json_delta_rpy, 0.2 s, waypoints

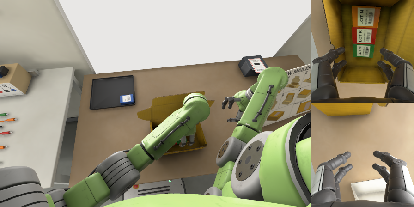R 370 -412 849, 0 17 -98, 100 1 0, 53, tips 18 -34 147, 18 35 146, -18 35 146, -18 -35 147. L 312 -164 824, 0 3 -100, 100 5 1, 84, tips 19 50 147, 18 -50 147, -18 -50 147, -18 50 147. Base. Camera 98 -11 1508, 49 -6 -87, -13 -99 0

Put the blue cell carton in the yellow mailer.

{"right": {"position": {"x": 0.1, "y": -0.1, "z": 0.5}, "rotation": {"roll": -0.1, "pitch": 0.0, "yaw": 0.0}, "thumb": {"thumb_x": 0.0, "thumb_y": -0.5, "thumb_z": -0.2}, "index": {"index_x": 0.0, "index_y": 0.3, "index_z": -0.1}, "middle": {"middle_x": 0.0, "middle_y": 0.0, "middle_z": -0.1}, "ring": {"ring_x": 0.0, "ring_y": -0.4, "ring_z": -0.1}}, "left": {"position": {"x": -3.0, "y": 15.8, "z": 19.4}, "rotation": {"roll": 0.3, "pitch": 0.2, "yaw": 0.0}, "thumb": {"thumb_x": 0.0, "thumb_y": 0.6, "thumb_z": 0.0}, "index": {"index_x": 0.0, "index_y": -0.3, "index_z": 0.0}, "middle": {"middle_x": 0.0, "middle_y": -0.8, "middle_z": 0.0}, "ring": {"ring_x": 0.0, "ring_y": 0.9, "ring_z": -0.1}}, "base": {"forward": -0.2, "left": 0.0, "turn_left": 0.0}}
